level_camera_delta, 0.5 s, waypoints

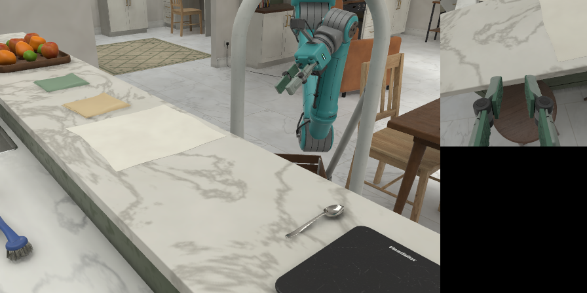R 161 295 938, -63 53 -56, -56 18 81, 27. Camera 1479, 0 44 90, 100 0 0

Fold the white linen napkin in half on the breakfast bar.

R486476512510494516500
